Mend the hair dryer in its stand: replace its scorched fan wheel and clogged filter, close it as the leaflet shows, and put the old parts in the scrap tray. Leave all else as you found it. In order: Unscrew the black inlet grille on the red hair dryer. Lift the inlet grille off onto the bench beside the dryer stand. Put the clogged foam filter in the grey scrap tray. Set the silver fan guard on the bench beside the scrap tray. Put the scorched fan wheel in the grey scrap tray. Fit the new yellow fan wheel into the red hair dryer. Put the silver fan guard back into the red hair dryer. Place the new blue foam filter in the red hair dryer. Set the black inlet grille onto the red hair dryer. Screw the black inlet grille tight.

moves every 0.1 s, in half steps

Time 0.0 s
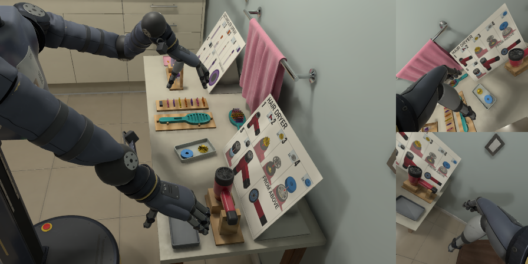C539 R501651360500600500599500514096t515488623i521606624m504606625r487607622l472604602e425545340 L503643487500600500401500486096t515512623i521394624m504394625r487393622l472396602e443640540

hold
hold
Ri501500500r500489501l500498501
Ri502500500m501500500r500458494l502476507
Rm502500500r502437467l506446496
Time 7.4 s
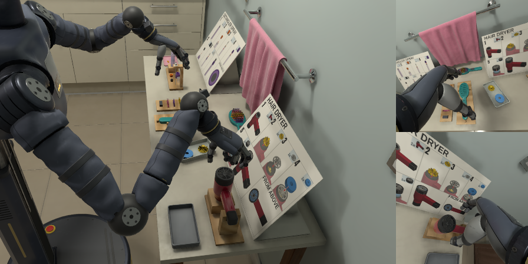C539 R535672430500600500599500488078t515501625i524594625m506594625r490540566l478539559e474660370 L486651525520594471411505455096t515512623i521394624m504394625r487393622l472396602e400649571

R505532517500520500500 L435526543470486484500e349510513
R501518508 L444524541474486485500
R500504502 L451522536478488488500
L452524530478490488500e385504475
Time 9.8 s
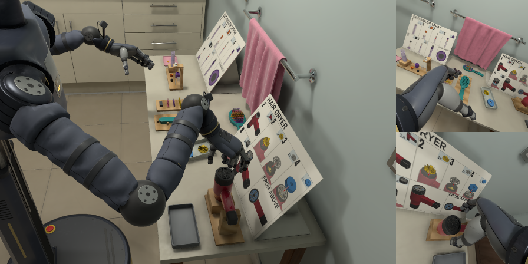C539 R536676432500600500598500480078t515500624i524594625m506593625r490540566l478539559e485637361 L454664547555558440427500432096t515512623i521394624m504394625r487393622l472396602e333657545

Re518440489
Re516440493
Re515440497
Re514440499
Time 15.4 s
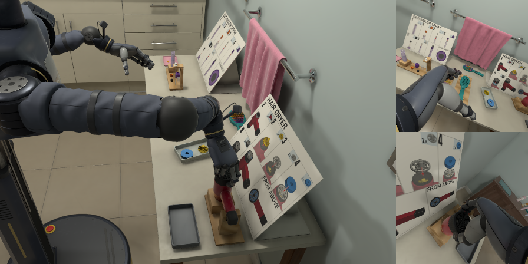C539 R536689432500600500562500422052t513513624i524579626m506580625r490541557l479540552e498602385 L454664547555558440427500432096t515512623i521394624m504394625r487393622l472396602e333657545

R498500500500398500500e482490418
R500500500500398500500t504537491r499501499l500501499e476506406
R500500498502400500500e469514403
R500500498502400500500e465508410
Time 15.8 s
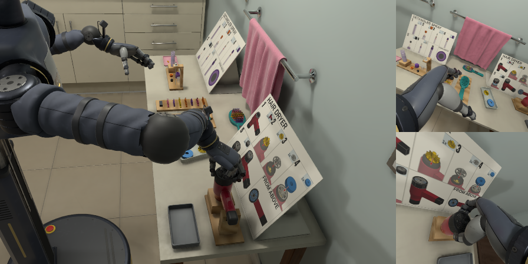C539 R536689432500600500599500487051t513513624i525579625m506580625r490542556l478542551e494601367 L454664547555558440427500432096t515512623i521394624m504394625r487393622l472396602e333657545

R500500498500400500500e464512420
R500500498502406500500t505537490r500501499e470500444
R500502498502414500500e481480470 Le500504502
R500500498502430500500
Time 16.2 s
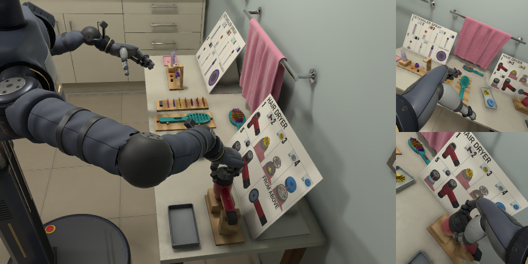C539 R536689432500600499583500556051t514513624i525579625m506580625r490543556l478542551e488600354 L454664547556558440427500432096t515512623i521394624m504394625r487393622l472396602e333658545

R500500498502452502500
R500502500500466502500
R500502500500468500500
R502500498500468500500e503494507
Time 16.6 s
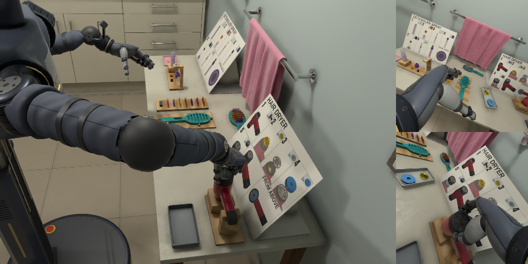C539 R536688432500600500561500579051t514513624i525579625m506580625r490543556l478542551e489593358 L454664547555558440427500432096t515512623i521394624m504394625r487393622l472396602e333657545

R502502498500468500500e497530485
R500502500500464500500e491564470
R500500500500454500500e489582470
R502502498500446500500t505537490e491580484
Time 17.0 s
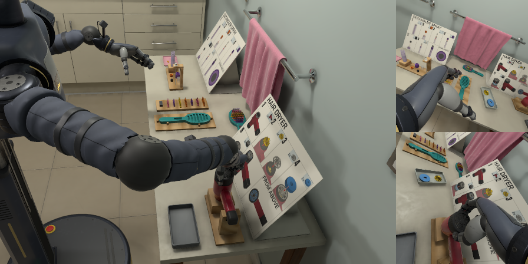C539 R536688432500600500536500593051t515513624i525579625m506580625r490543556l478542551e487604353 L454664546555558440427500432096t515512623i521394624m504394625r487393622l472396602e332657545

R500500498500440500500e496572499
R500500498500426500500e510562524
R500502498500412500500
R500500500500434500500
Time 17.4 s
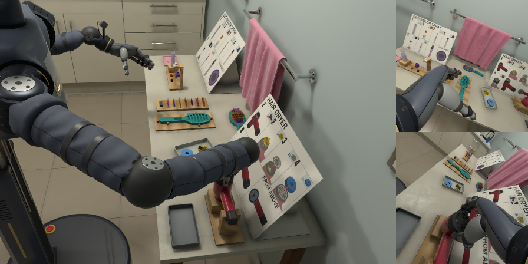C539 R536688432500600500482500598051t516513624i525580625m506580625r490543556l478542551e489617357 L454664547555558440427500432096t515512623i521394624m504394625r487393622l472396602e333657545

hold
hold
hold
R500500500500500500500
